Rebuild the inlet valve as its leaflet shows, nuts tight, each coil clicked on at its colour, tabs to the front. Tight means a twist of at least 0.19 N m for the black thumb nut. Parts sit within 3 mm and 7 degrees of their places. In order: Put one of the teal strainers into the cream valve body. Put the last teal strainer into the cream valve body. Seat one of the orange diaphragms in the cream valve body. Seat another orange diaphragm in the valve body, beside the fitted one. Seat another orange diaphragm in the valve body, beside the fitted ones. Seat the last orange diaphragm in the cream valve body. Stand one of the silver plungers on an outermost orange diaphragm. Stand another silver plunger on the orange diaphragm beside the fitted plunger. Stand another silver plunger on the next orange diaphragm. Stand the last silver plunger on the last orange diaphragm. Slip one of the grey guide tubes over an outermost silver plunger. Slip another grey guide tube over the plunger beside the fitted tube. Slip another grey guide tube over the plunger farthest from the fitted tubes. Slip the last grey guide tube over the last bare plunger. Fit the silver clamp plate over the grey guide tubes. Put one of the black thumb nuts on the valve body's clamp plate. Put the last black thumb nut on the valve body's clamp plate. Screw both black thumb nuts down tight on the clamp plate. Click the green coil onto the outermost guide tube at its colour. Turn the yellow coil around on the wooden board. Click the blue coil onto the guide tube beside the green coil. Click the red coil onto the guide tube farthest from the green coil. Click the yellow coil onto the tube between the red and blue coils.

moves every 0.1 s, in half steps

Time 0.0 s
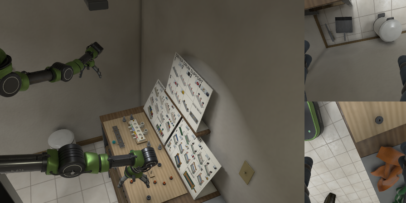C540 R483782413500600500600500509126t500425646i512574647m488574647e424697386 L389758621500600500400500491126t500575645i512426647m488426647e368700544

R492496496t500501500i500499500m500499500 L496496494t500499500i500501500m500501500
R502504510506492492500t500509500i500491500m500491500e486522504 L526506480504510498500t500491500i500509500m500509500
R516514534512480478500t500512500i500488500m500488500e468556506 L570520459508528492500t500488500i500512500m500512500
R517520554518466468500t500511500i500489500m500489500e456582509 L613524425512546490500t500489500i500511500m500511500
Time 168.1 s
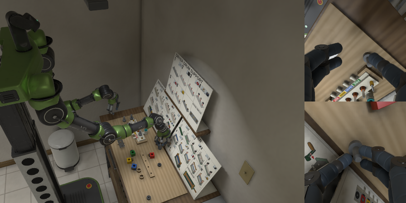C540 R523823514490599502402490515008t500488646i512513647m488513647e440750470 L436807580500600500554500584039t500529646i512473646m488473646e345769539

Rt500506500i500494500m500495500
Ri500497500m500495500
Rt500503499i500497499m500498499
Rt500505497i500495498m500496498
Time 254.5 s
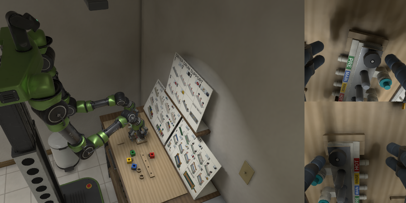C540 R484820529500600500410500455092t500445646i512554647m488554647e409766457 L466820572500600500586500551092t500555646i512446647m488446647e366768544

hold
R490500506
R480500508
R474500500
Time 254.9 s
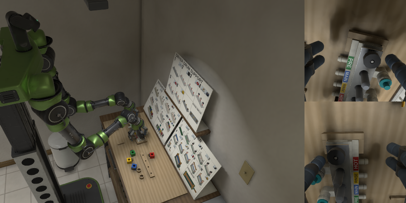C540 R483820529500600500410500455092t500445646i512554647m488554647e409766457 L466820572500600500586500551092t500555646i512446647m488446647e366768544

R474500488
R484498478
R496500474
R506500472
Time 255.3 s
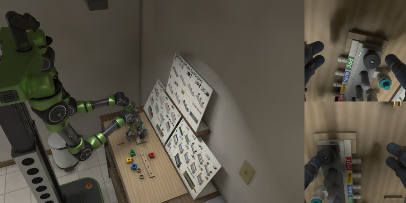C540 R480820528500600500411500455097t500440645i512554647m488554647e406767454 L466820572500600500586500551092t500555646i512446647m488446647e366768544

R508500470t500506501 L498498500
R508500468t500507501 L488498502
R508498470t500508501 L480498506
R512498482t500508501 L474498496
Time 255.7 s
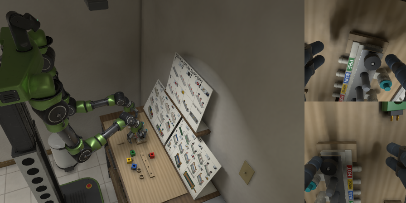C540 R482820523500600500411500455094t500443645i512554647m488554647e406767452 L465820573500600500586500551092t500555646i512446647m488446647e365768544

R516498496t500506501 L478498486
R518498514t500501500 L488498478
R514498526t500498500 L500498476
R504498534 L508500474
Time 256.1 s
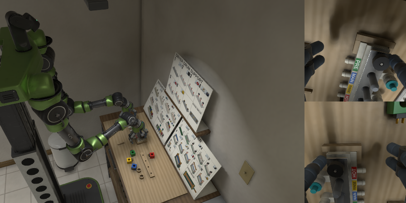C540 R485820524500600500410500455090t500447646i512554647m488554647e408766455 L462820571500600500586500551097t500560645i512446647m488446647e363768543

R492498536t500497500 L510498470t500494501
R480498528 L508498470
R474496516 L508498474t500493501
R472496500 L512500484t500493501
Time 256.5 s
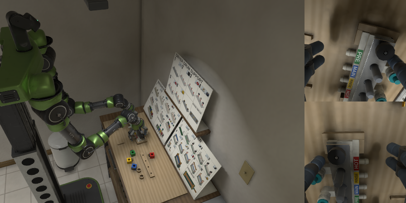C540 R482820530500600500410500455092t500445646i512554647m488554647e409766457 L464820566500600500586500551094t500557646i512446647m488446647e364768542

R476498486 L516500498t500494500
R488500478 L516500514t500499500
R498502474 L510500526t500502500
R504502472t500503500 L500498534t500503500
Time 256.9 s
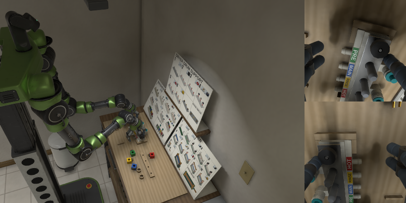C540 R480820527500600500411500455096t500441645i512554647m488554647e407767454 L467820568500600500586500551090t500553646i512446647m488446647e367768543

R506500470t500505500 L490496532t500503500
R506500468t500507500 L478496526
R508500470t500508501 L472496516
R512498480t500508501 L472498500
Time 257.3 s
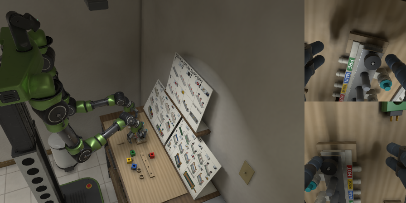C540 R482820523500600500411500455094t500443645i512554647m488554647e406767452 L465820573500600500586500551092t500555646i512446647m488446647e365768544

R516498494 L476498484
R518498514t500501500 L488498476
R514500528t500497500 L500500476
R504500536 L508500474t500496500
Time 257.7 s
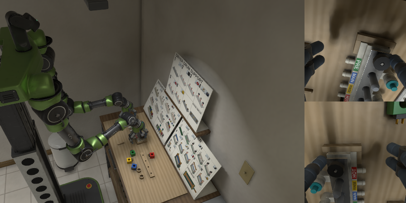C540 R485820524500600500410500455090t500447646i512554647m488554647e408766454 L462820571500600500586500551098t500560645i512446647m488446647e362768543

R492498536 L510500470t500493501
R480498528 L510498468t500492501
R474498516 L510498472
R474498500 L512498484t500492500
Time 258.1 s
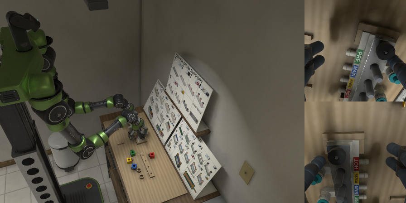C540 R483820530500600500410500455092t500445646i512554647m488554647e409766457 L465820566500600500586500551093t500556646i512446647m488446647e364768542

R478498486 L516498498t500494500
R488498478 L516498516t500500499
R498500476 L512500528t500503500
R504500474 L500500536t500504500
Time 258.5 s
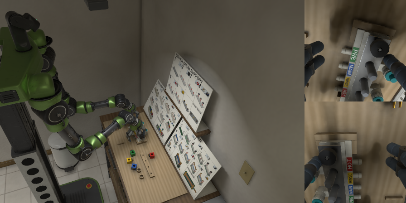C540 R480820527500600500411500455096t500441645i512554647m488554647e407767455 L467820568500600500586500551090t500553645i512446647m488446647e367768543

R506498472 L490498534
R506498470t500506501 L478498526
R508500470 L472496516
R512500480t500507501 L472498498
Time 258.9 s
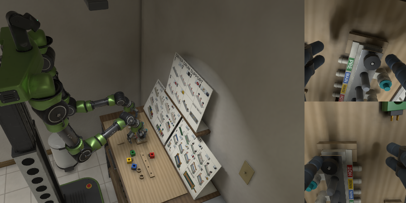C540 R482820523500600500411500455094t500443646i512554647m488554647e406767452 L465820573500600500586500551092t500555645i512446647m488446647e365768544

R518500494t500505500 L476498484
R518498514t500500499 L488500476
R516500526t500498500 L500498474
R504498532t500497500 L508500472
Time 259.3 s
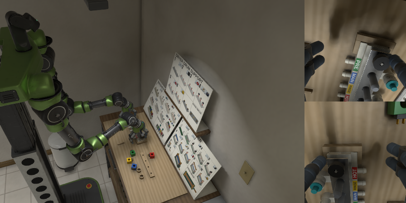C540 R485820524500600500410500455091t500446645i512554647m488554647e408766455 L462820571500600500586500551097t500560645i512446647m488446647e362768543

R492498534 L510498470t500494501
R478496526 L508498470t500493501
R472496518 L508498474t500492501
R472498500 L512498484t500492501
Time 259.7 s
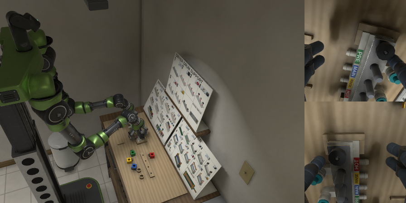C540 R483820529500600500410500455092t500445646i512554647m488554647e409766457 L464820567500600500586500551095t500558645i512446647m488446647e364768542

R476500488 L518500498
R486500478 L518500516t500499501
R496500476 L512500530t500503500
R504500472t500503500 L500498536
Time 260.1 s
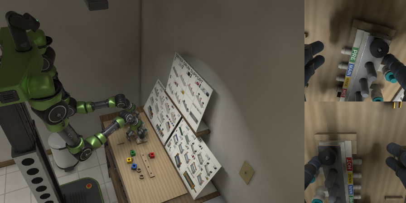C540 R480820527500600500411500455097t500440645i512554647m488554647e407767454 L467820568500600500586500551090t500553646i512446647m488446647e367767543

R508500470t500505501 L490496534
R508500468t500507501 L478498524
R508500472t500507501 L472498514
R512500482t500507501 L472498498
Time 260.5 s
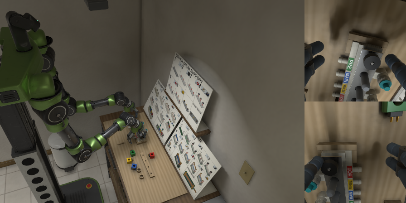C540 R482820522500600500411500455093t500444646i512554647m488554647e406767452 L465820573500600500586500551092t500555646i512446647m488446647e365768544

R516498496t500505500 L476498486
R518498514t500499500 L488500478
R514498528 L500500476
R504500536t500497500 L508500472t500497500
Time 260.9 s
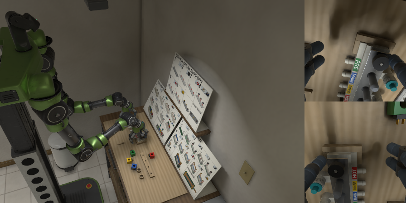C540 R485820524500600500410500455091t500446646i512554647m488554647e408766454 L462820571500600500586500551096t500559645i512446647m488446647e362768543

R494498536 L510500470
R490500522 L510500468t500494501
R494498510 L510500472t500493501
L514498484t500493501
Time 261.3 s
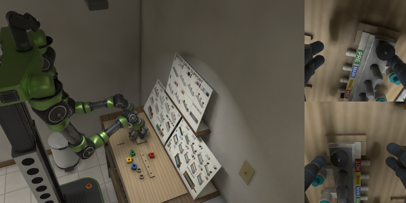C540 R484820529500600500410500456092t500445646i512554647m488554647e410765457 L465820566500600500586500551093t500556645i512446647m488446647e364768542

R498498500 L518498500
L518498516t500500499
L512498528t500502500
L500498534
